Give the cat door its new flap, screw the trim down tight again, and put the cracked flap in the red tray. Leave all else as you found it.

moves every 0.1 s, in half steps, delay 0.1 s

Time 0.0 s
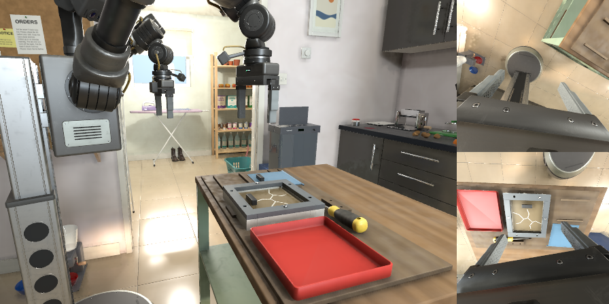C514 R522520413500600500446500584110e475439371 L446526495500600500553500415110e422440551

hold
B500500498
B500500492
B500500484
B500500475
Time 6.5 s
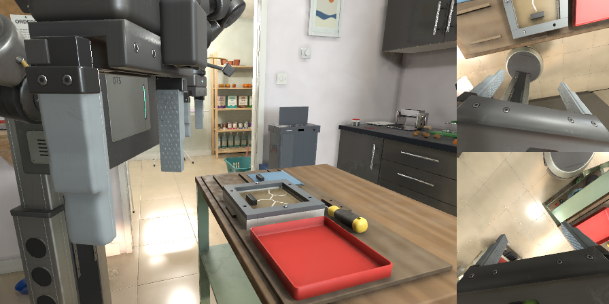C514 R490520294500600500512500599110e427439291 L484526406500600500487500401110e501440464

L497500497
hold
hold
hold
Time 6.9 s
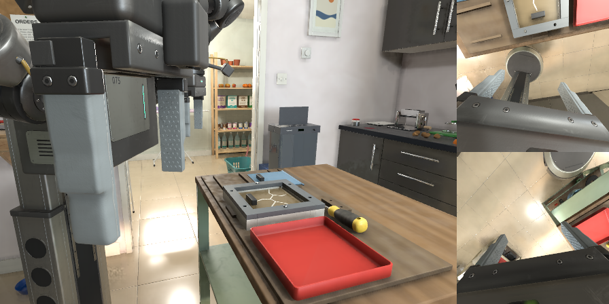C514 R490520294500600500512500599110e428439291 L484526406500600500488500401110e501440465

hold
hold
hold
hold
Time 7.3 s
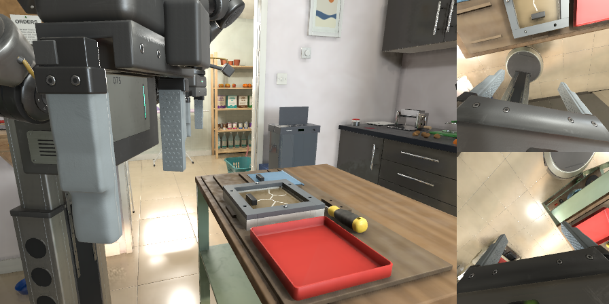C514 R490520294500600500512500599110e428439291 L484526406500600500488500401110e501440464

hold
R500500500503500499500
R499502497504498495500
R497504497508496493500
R496504494509496491500e474514486
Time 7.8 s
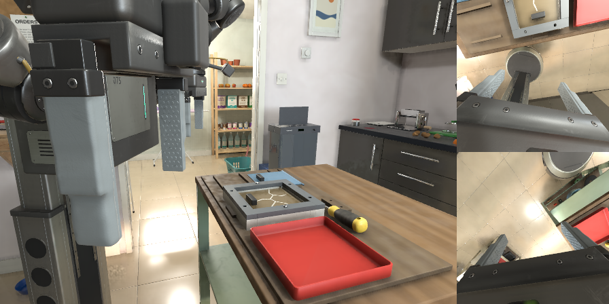C514 R490520294501600502512498599110e427440290 L484526406500600500488500401110e501440464

R496506494511494490500
R498508495513494486500e463524479
R500510496516492483500e459532475
R501512498517490481500e455540473
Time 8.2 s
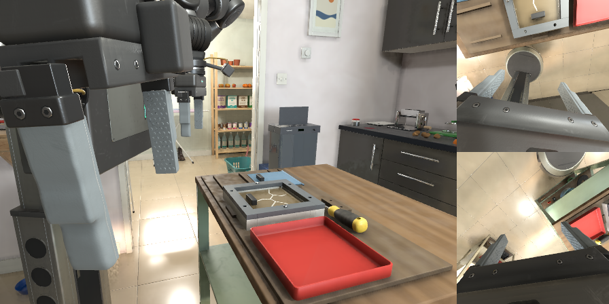C514 R490522292509599510507490599110e420444286 L484526406500600500488500401110e501440464

R504514500519486478500e455550469
R509516504521484474500e456558467
R514516508523482473500e458564466
R519518517525480470500e463576466
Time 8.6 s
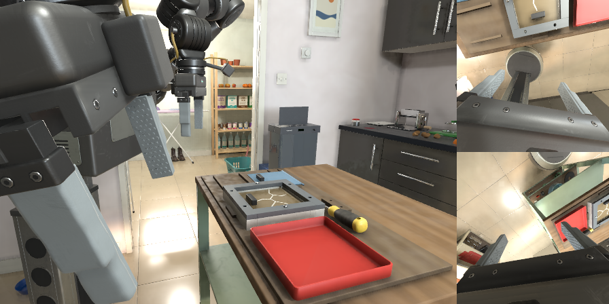C514 R491524292522595524496476597110e411454280 L484526406500600500488500401110e501440465

R527516523524478467500e467580467
R534516531524476462500e477586470
R541512541523474460500e487596470
R548506553523472455500
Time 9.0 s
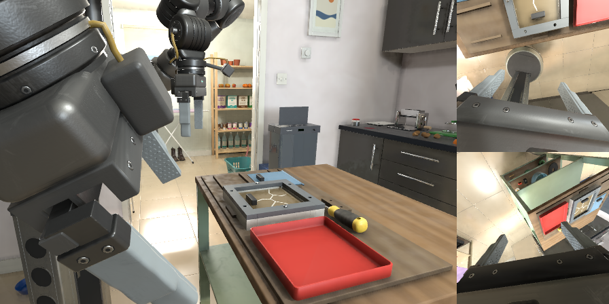C514 R496528297537581544474463589110e405470274 L484526406500600500488500401110e501440465

R555500562522468453500
R563492575522466451500e530604478
R566486583522464451500e549602485
R569478591522466453500e564596490
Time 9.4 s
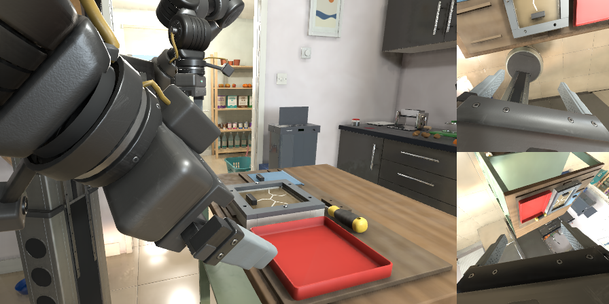C514 R506528309548559565443464574110e407490269 L484526406500600500488500401110e501440465

R571478596520468456500e579584496
R571474600519470463500e595572504
R572476607519468473500e614558515
R571484609517470486500e628544523
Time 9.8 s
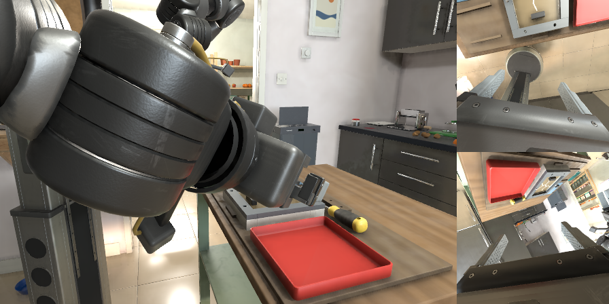C514 R520523328544533583418476552110e423509268 L484526406500600500488500401110e501440464

R571486614512470497500e636524535
R566490620506470505500e644508546
R561488627500470509500e643486557
R553486630492470512500e638460567
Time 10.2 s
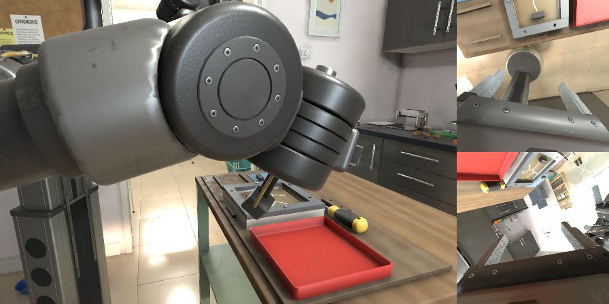C514 R535521352525523594408476530110e452514275 L484526406500600500488500401110e501440464

R542482629484472510500e632440573
R534480628476474509500e622424584
R527482620471476506500e605406592
R519486608463476503500e594396602
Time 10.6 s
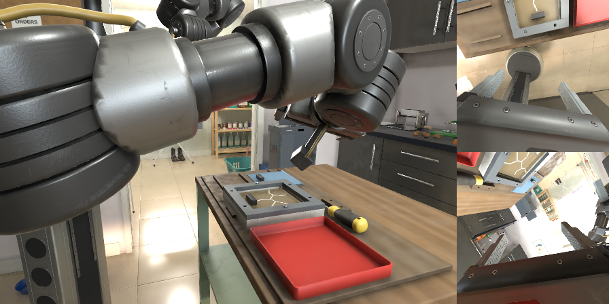C514 R544518378503533594405471513110e479504290 L484526406500600500488500401110e501440464

R514494585458478496500e571386600
R510504560454480490500e549382599
R508512526450480484500
R506522492450480479500
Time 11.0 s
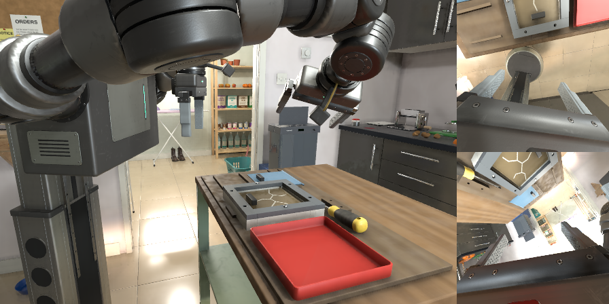C514 R548516397489558581403475505110e494481311 L484526406500600500488500401110e501440464

R508522462451478478500
R508520440454478479500
R508512425458478481500
R507504417462478483500
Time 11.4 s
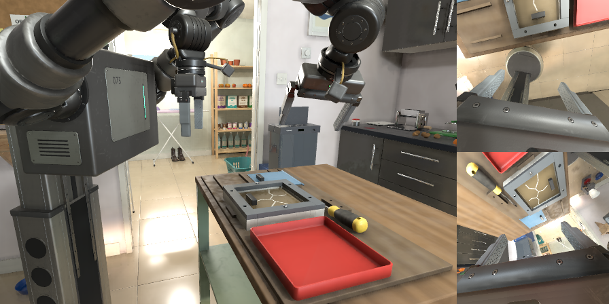C514 R549520391489583555401490496110e496463325 L484526406500600500488500401110e501440464

R506494415463480485500
R505484417465482486500
R503478420467484490500
R501472426471486491500
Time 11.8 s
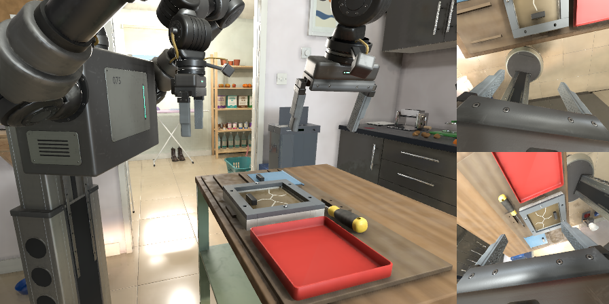C514 R551520374494595531401499483110e492451333 L484526406500600500488500401110e501440464

R499468429475488493500
R496468437477490494500
R496470446480492495500
R497472454482494496500
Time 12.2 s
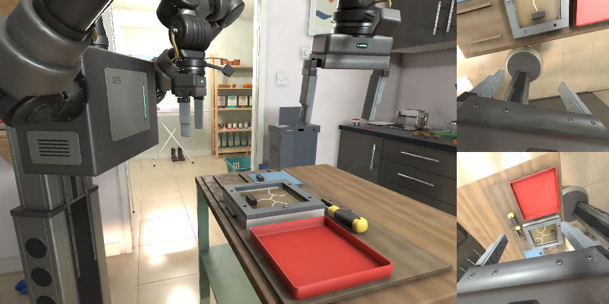C514 R551513359497599512403500475110e488442339 L484526406500600500488500401110e501440464

R496474461486496496500
R495478472490496498500
R497484479492498499500
R499492488
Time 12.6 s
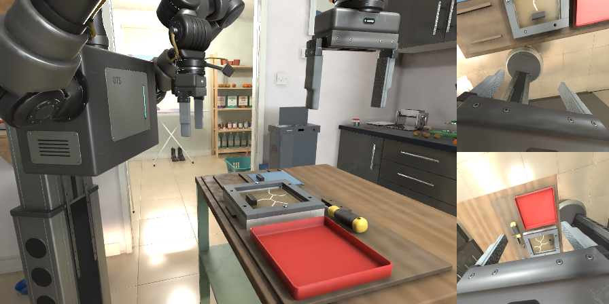C514 R550508351500600503404500471110e485438341 L484526406500600500488500401110e501440464

R500496496
hold
hold
hold
L506502501500486500500
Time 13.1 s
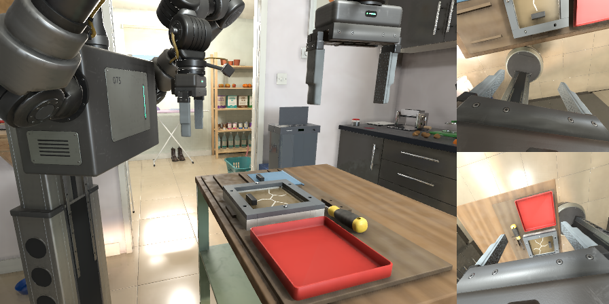C514 R550506349500600500404500471110e485437342 L484526406500600500488500401110e501440464

L517506501498468499500
L532510502498442499500
L548514502496418500500
L556516502496402500500
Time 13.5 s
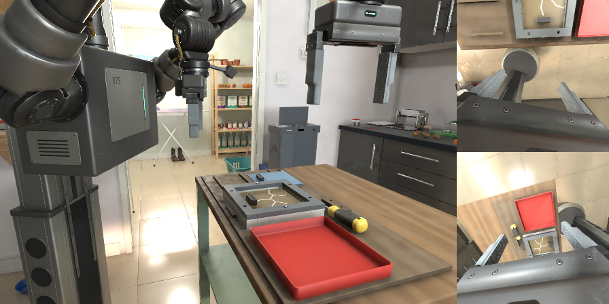C514 R550506349500600500404500471110e485437342 L487527406500600499510499400110e503442465

L559518501495396502500
L559518501495392502500e516514518
L558520502493392501460e513510519
L558518502493392501460e519518517
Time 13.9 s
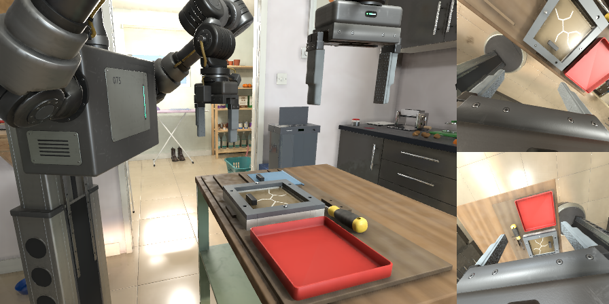C514 R550507349500600500404500471110e485437342 L499531406500600496573497432110e508447469

L558518502494392504460e526530516
L561518501493394506460e522528514
L561518501493392506460e513516515
L559518501493392506462e514518513
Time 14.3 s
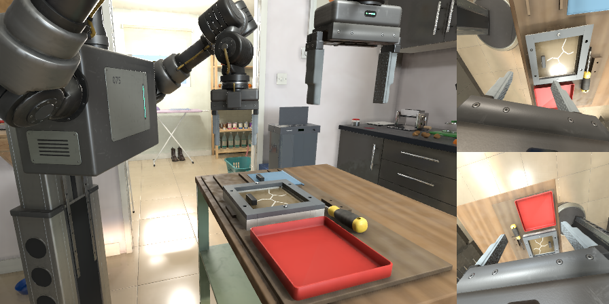C514 R550506349500600500404500471110e485437342 L511535407502600493600498502071e512452472

L556516502492394507500e518528513
L558518502491394509500e523536513
L560518503491392509500e513520510
L561518501491392509500e512520508
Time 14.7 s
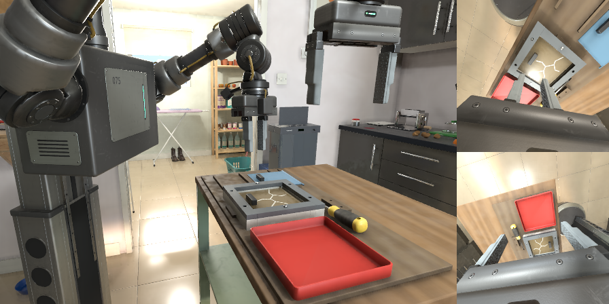C514 R550506349500600500404500471110e485437342 L523539407503599490571505570033e516457475

L559516501491392509500e515528507
R498500499 L556518502491394511500e519538506
L558518502492394514500e514530504
L561520501491394516500e511524501
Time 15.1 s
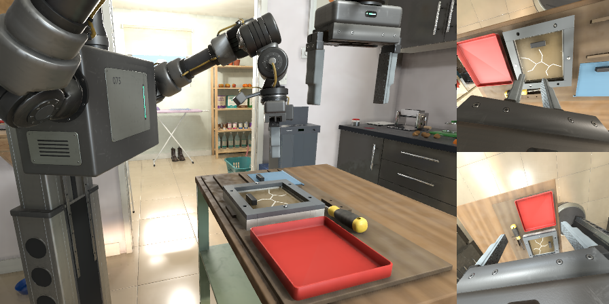C514 R550507349500600500404500471110e485437342 L535542407505599486502514599033e519463476

L559518501490394513500e512528499
L559518501489394515500e515538500
L558518502491394516500e509528495
L558518502490396517500e507524490
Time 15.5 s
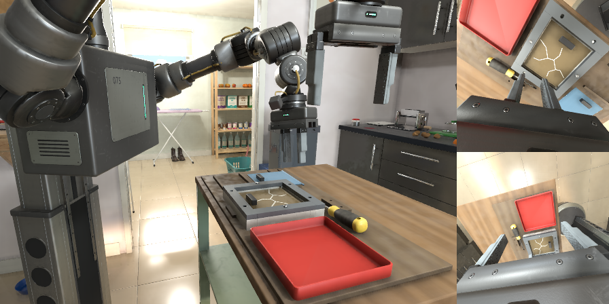C514 R550507349500600500404500471110e485437342 L548546407505598483432516571033e521469476

L557518500490396517500e508532488
L556516502488398517500e510538492
L552516502490406517500e505526485
L540512503492430514500e501514487
